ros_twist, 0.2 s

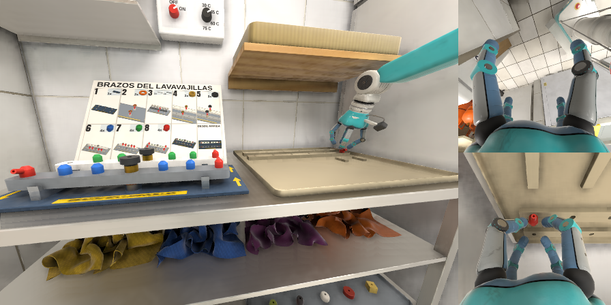R 388 -734 50, 32 -15 -94, 90 37 25, 35, tips 0 -24 123, 24 0 123, 0 24 123, -24 0 123. L 296 341 126, -1 0 -100, 0 -100 0, 126, tips 0 73 123, 73 0 123, 0 -73 123, -73 0 123. Base. Head -34 12. Camera 154 -53 134, 81 -55 -20, -56 -83 0

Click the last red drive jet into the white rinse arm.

right_twist: {linear: {x: -0.004, y: -0.006, z: -0.016}, angular: {x: 0.23, y: 0.37, z: -0.11}}
right_gripper: {position: 0.035}
right_thumb: {thumb_x: 0.000, thumb_y: 0.000, thumb_z: 0.000}
right_index: {index_x: 0.000, index_y: 0.000, index_z: 0.000}
right_middle: {middle_x: 0.000, middle_y: 0.000, middle_z: 0.000}
right_ring: {ring_x: 0.000, ring_y: 0.000, ring_z: 0.000}
left_twist: {linear: {x: 0.000, y: 0.000, z: 0.000}, angular: {x: 0.00, y: 0.00, z: 0.00}}
left_gripper: {position: 0.126}
left_thumb: {thumb_x: 0.000, thumb_y: 0.000, thumb_z: 0.000}
left_index: {index_x: 0.000, index_y: 0.000, index_z: 0.000}
left_middle: {middle_x: 0.000, middle_y: 0.000, middle_z: 0.000}
left_ring: {ring_x: 0.000, ring_y: 0.000, ring_z: 0.000}
cmd_vel: {linear: {x: 0.000, y: 0.000}, angular: {z: 0.00}}
head: {pan: 0.00, tilt: 0.00}
